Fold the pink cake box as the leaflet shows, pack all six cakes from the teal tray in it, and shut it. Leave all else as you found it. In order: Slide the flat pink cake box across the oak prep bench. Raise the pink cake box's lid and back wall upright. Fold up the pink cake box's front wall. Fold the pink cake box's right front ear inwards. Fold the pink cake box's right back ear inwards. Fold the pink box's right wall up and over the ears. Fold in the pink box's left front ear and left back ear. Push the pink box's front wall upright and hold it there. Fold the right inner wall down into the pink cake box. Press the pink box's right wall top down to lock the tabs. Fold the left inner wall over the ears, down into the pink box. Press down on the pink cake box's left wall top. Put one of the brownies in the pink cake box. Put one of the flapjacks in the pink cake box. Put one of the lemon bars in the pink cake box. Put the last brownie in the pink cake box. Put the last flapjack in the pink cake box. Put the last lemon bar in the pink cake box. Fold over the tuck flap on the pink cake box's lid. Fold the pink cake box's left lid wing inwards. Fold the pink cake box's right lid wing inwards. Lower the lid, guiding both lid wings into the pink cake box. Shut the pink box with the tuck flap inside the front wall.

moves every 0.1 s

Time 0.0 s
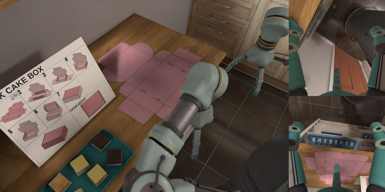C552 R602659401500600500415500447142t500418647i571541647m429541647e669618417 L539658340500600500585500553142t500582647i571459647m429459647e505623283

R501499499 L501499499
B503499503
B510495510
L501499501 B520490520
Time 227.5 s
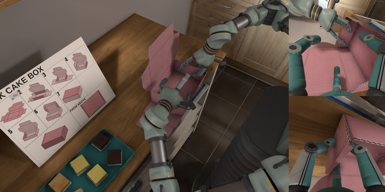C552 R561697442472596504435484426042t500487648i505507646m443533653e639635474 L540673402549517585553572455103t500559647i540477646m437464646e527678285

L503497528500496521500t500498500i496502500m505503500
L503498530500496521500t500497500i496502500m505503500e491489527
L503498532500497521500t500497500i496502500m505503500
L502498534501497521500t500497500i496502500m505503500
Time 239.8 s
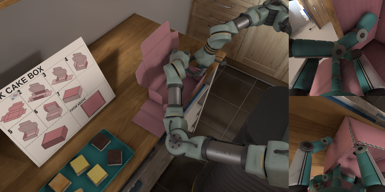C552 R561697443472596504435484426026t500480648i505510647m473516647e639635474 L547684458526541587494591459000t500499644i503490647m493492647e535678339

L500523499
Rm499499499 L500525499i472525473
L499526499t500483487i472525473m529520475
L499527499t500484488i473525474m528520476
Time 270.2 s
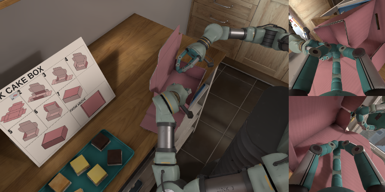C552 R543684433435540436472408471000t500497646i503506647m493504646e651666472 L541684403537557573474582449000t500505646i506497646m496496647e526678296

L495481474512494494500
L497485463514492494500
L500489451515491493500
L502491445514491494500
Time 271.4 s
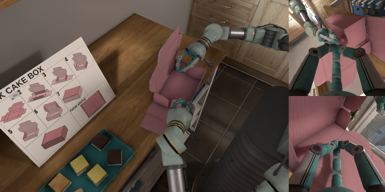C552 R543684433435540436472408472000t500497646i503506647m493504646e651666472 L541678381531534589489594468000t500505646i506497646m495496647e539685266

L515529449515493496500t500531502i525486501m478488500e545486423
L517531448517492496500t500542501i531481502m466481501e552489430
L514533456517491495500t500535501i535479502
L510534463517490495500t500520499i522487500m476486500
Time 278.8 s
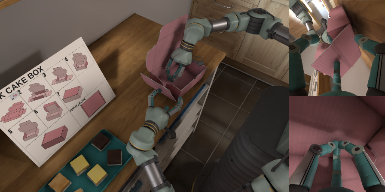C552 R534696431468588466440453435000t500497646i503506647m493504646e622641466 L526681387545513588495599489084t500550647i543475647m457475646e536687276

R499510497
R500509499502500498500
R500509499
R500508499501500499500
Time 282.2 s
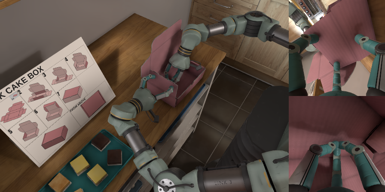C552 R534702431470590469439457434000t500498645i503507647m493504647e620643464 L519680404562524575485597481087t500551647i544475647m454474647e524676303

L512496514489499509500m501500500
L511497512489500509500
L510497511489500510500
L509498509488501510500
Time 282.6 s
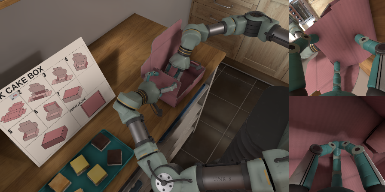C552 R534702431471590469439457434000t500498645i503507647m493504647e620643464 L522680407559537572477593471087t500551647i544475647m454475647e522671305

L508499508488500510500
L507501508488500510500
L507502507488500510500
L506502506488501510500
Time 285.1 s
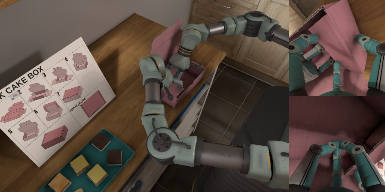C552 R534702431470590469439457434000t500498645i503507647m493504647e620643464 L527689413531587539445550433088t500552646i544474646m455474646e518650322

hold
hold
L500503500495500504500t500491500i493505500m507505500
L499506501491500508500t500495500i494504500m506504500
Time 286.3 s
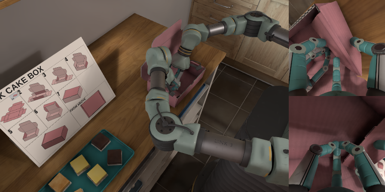C552 R534702431470590469439457434000t500498645i503507647m493504647e620643464 L525693413519595523440530426054t500539646i528483645m473483645e519643330

Li492506498m507505498
Lt500492499i498503500m501502500
L500500501499501501500t500489498i495504499m504504499
L497502502496501504500t500486497i492506497m507506498
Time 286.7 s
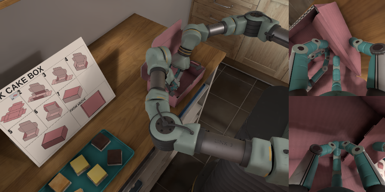C552 R534702431470590469439457434000t500498645i502507647m493504647e620643464 L525693413519596522440529426046t500537646i524485645m477485644e519643330

L495503502493500507500t500483495i488508495m511508496
L493504503490500509500t500482495i488508495m511508496
R501506499500500499500 L494503503491500508500t500482495i490508496m510508496
L496501503494501506500m508506497
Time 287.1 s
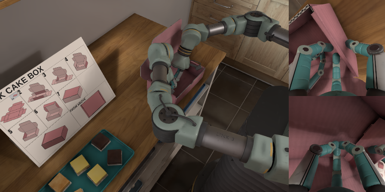C552 R533702431470590469439457434000t500498645i502507647m493504647e620643464 L523694413511599512438516423023t500528645i512491641m487491641e520639335

Lt500489498i499502501m502503500
Lt500494499i505499503m496499502
Lt500497500i507497504m492497504
Lt500499500i509496504m491497504
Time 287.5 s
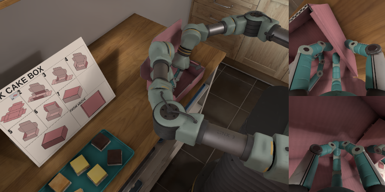C552 R533702431470590469438457434000t500498645i502507647m493504647e620643464 L522694413509599510438514423027t500527646i515490643m485489643e521638337

Lt500499500i508497503m492497503
L501500501500500500500t500500499i506498502m494498502
Li505499501m495499501
Lm496500501
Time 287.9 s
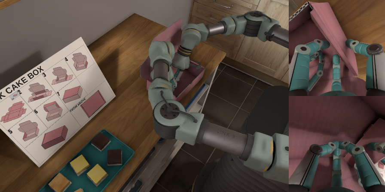C552 R533702431470590469439457434000t500498645i502507647m493504647e620643464 L522694414509599510438514423038t500530646i522486646m478486646e521638337

Lt500499500i503499500
Lm497500500
Lt500497500i499501500m500502500
L498501500498500502500t500489497i489507496m510507496
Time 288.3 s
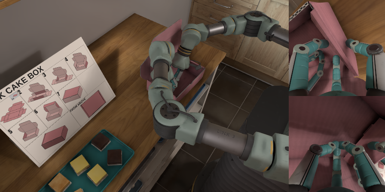C552 R533702431470590469439457434000t500498645i502507647m493504647e620643464 L522694414509599510438514423041t500530646i524486646m477485646e521638337

L496502501495500504500t500481492i479513489m520513489
L494503502493500506500t500476489i473516484m526517484
L493502502493500506500i480512487m519513487
Lt500477490i488511493m511511493
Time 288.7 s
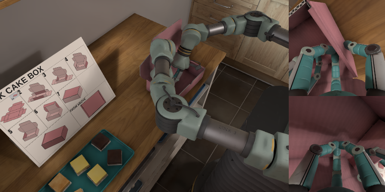C552 R533702431470590469439457434000t500498645i502507647m493504647e620643464 L521695413504600503437505422013t500524645i506492638m494492638e523636341

L495500501t500478491i494510497m506510497
L496500500499501502500t500481492i495510497m504510498
Lt500483493i498509498m501509499
Lt500486494i502508499m497507500
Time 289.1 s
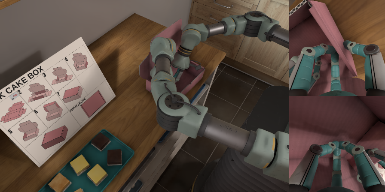C552 R533702431470590469439457434000t500498645i502507647m493504647e620643464 L520695414503600502437503423013t500524646i506492640m495492640e523635342

Lt500489495i506506501m493506502
L497501500t500490496i507505502m491505503
L494501500500502500500i507505503
L492501500500503500500t500489495i506506502
L491502499499505499500
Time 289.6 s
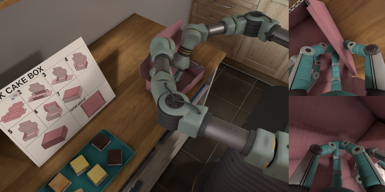C552 R533702431470590469439457434000t500498645i502507647m493504647e620643464 L520695414503600502436504424017t500523645i510491642m491490642e524635343

L491503499t500489497i497505499m502505499
hold
L494503498
hold
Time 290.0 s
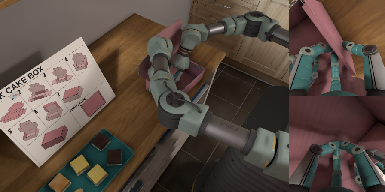C552 R533702431470590469439457434000t500498645i502507647m493505647e620643464 L518695414504600501433504426018t500521646i511488643m491488642e524634343

hold
L497502499500502501500t500489495i493510495m504509496
L497501499t500482491i485515489m513514490
L497500499500503501500t500479489i481517486m516516487
L497498498500504501500t500477488i481517485m517517486
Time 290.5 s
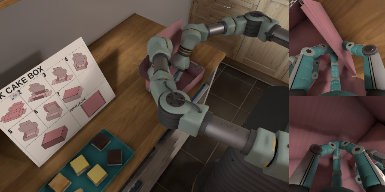C552 R533702431470590469439457434000t500498645i502507647m493505647e620643464 L518695414504600501432504427014t500520645i507489642m494489641e524634343

L497497499500504501500
L498497499500504501500
L498497499
hold
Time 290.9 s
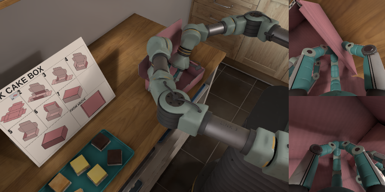C552 R533702431470590469439457434000t500498645i502507647m493505647e620643464 L518695414504600501429503429014t500519645i505489641m494489641e524634343

hold
hold
hold
hold
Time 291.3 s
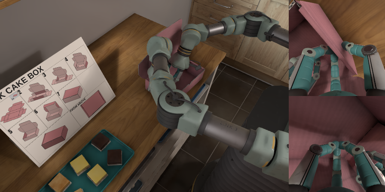C552 R533702431470590469439457434000t500498645i502507647m493505647e620643464 L518695414504600501429503430013t500519645i505489641m494489641e524634343

L498497499503500498500
L498496498505500496500
L498496498507500494500
L498496498508500493500m516515487
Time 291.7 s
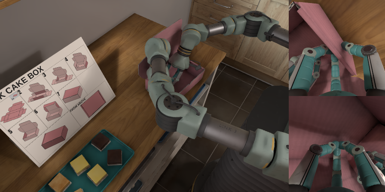C552 R533702431470590469439457434000t500498645i502507647m493505647e620643464 L518695414507600504429507430011t500519645i505491641m494491641e523635341

L498495499508500493500
L499495499508500493500
L499495499509500493500
L499495499509501493500
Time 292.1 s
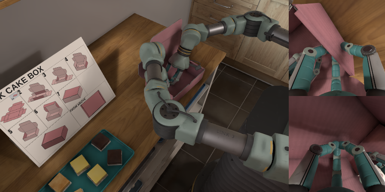C552 R533702431470590469439457434000t500498645i502507647m493504647e620643464 L517695413515598513430520431008t500517645i505493641m494493641e521638336

Li485513487
L500495500504500497500
Lt500480489i484512487m516511487
L501495500501500499500
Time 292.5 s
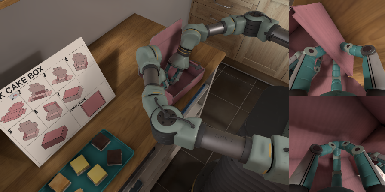C552 R533702431470590469439457434000t500498645i502507647m493504647e620643464 L517694413519596518431526432005t500516644i505494641m494495641e520640334

hold
hold
hold
L501497501498500502500
L502498501496500504500
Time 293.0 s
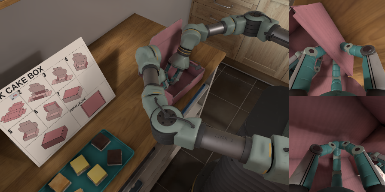C552 R533702431470590469439457434000t500498645i502507647m493504647e620643464 L517694413519597518431526432005t500516644i505494641m494495641e520640334

L502499501494500506500
L502500502493500507500
L503501502493500508500
L503502501493500508500m516511488
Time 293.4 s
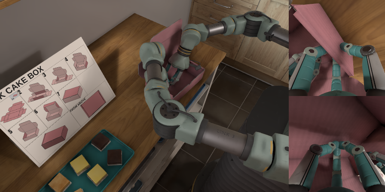C552 R533702431470590469439457434000t500498645i502507647m493504647e620643464 L517695413513599510430516431004t500515644i505495641m495495641e521637338

L503503502492501508500
L503504502492501507500
L503505502492500507500
L502506502493500507500
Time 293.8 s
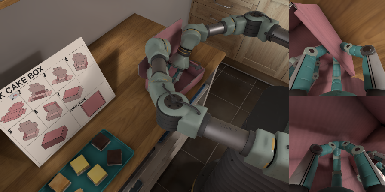C552 R533702431470590469439457434000t500498645i502507647m493504647e620643464 L517695414505600503429506430004t500516644i505495641m495496640e524634343

L502506501494500505500
hold
hold
hold
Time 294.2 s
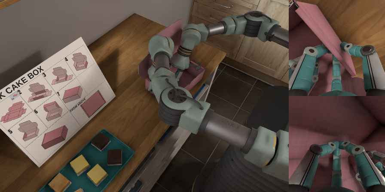C552 R533702431470590469439457434000t500498645i502507647m493504647e620643464 L517695414500600497429498430004t500516644i505496640m495496640e525633346

hold
L502505500t500490496i492506495m508505495
L502505501t500501500i499500500m501500500
L503504501t500501500i501499500m499499500
L503502501t500502500i502498500m498498500
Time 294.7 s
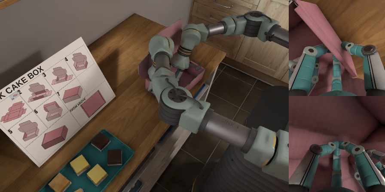C552 R533702431470590469439457434000t500498645i502507647m493504647e620643464 L517696414500600497429498430007t500519645i507495641m494496641e525633346

L503491500502500499500t500502500i503498500m497498500
L504480498503500498500t500504500i507496502m493496502
L503471498504500496500t500506500i510495504m490495504
L503466498504500496500t500506500i511495504m489495504e497489493
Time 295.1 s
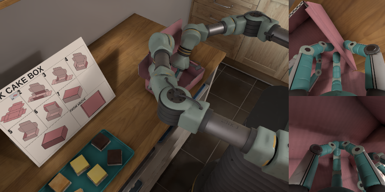C552 R533702431470590469439457434000t500498645i502507647m493504647e620643464 L518692414502600499429501430020t500524646i513492643m488492642e525631344

L501465498505500495500t500505501i509496503m491496504
L500466497504500496500t500500501m494497502
L501476497503500497500
L501486498i502499501m498499501
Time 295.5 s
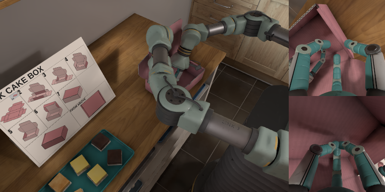C552 R533702431470590469439457434000t500498645i502507647m493504647e620643464 L519681414507600504429508430034t500526647i521488646m479488646e523627342

hold
hold
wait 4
L501499498
hold
